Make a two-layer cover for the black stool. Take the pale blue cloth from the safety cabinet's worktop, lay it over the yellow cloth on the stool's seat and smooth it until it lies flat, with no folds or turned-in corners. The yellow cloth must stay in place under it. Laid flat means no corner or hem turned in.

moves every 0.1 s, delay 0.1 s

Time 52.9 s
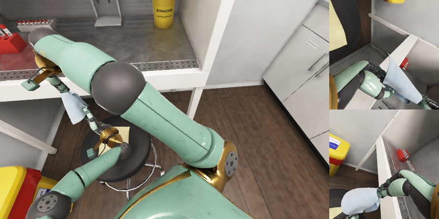C555 R423585327500600500414500551000t514536606i518546607m504538605e489539285 L431606323452433556555427460024t513480604i518443606m504442605e446593249

Lt500496500i500506500m500506500
Lt500496500i500506500m500506500
Lt500496500i500506500m500506500
Lt500496500i500507500m500506500
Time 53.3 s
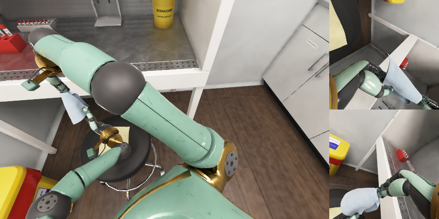C555 R423585327500600500414500551000t514536606i518546607m504538605e489539285 L431606323452433556555427460013t513475605i518450606m504449606e446593249

Lt499496500i500507500m500506500
Lt499495500m500506499
Lt500495500i500507498m500506500
Lt500495500m500506500
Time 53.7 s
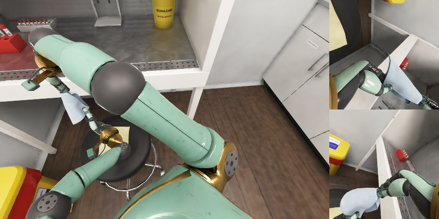C555 R423585327500600500414500551000t514536606i518546607m504538605e489539285 L431606323452433556555427460001t513471605i518458606m504456605e446593249

Lt500494500m500505500
hold
Lt501491497i499505498m500503498
Lt501485495i498509496m500506497
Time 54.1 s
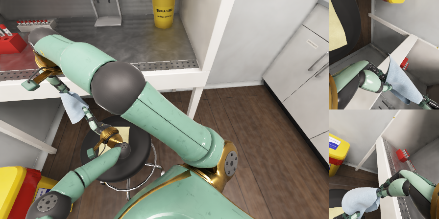C555 R423585327500600500414500551000t514536606i518546607m504538605e489539285 L431606323452433556555427460000t512470606i518459605m503460606e446593249

Lt502481493i498512495m501507496
hold
hold
hold
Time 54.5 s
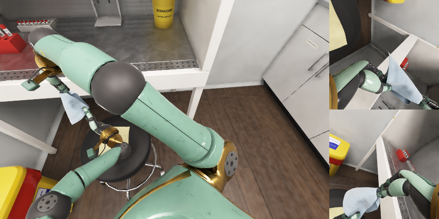C555 R423585327500600500414500551000t514536606i518546607m504538605e489539285 L431606323452433556555427460000t511471606i518461604m505461606e446593249

hold
hold
hold
hold
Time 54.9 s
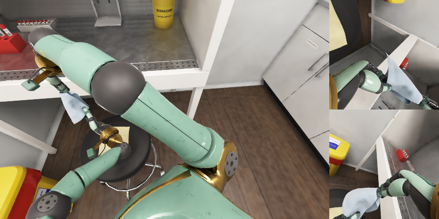C555 R423585327500600500414500551000t514536606i518546607m504538605e489539285 L431606323452433556555427460000t511471606i518461604m505461606e446593249

hold
hold
hold
L501499498500501500500
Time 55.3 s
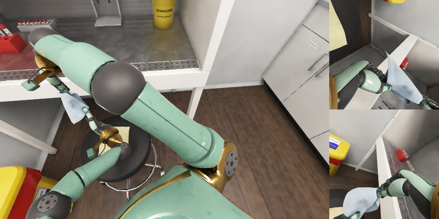C555 R423585327500600500414500551000t514536606i518546607m504538605e489539285 L431606323452433556555427460000t511471606i518461604m505461606e446593249

R501502498500498500500 L502498495499502497500
R501503498500496500500 L504498491499504493500
R502504498500494500500 L507498488499507489500
R502505498500492500500e498503506 L508497486499508486500
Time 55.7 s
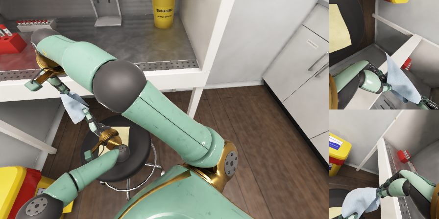C555 R423586327500600500411500546000t514536606i518546607m504538605e490539286 L433606320449439560545421458000t511471606i518461604m505461606e440590247

R502506498500492500500e498504506 L507496484499508485500
R502506497500492500500e499504507 L505494484499508485500
R502506498500491500500e499505508 L503493484498508484500
R502506498500491500500 L502492484498507484500
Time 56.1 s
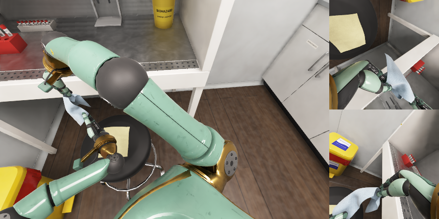C555 R423589327500600500406500534000t514536606i518546607m504538605e490539288 L435604314444453568520412456000t511471606i518461604m505461606e431585240

R502506498500492500500 L500491484497506484500
R502506498500492500500 L499491485496506484500
R503506498500491500500 L497490485496506485500
R503506498500491500500 L495489486496505485500
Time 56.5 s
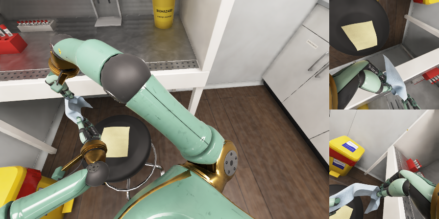C555 R424592327500600500402500521000t514536606i518546607m504538605e491540292 L435601308442471576494408460000t511471606i518462604m505461605e423580231

R502506498501491500500 L493488488495505484500
R502507498500491500500 L492487490494504484500
R503507498500491500500 L491486492493504485500
R503507499500491500500 L490485494493503485500
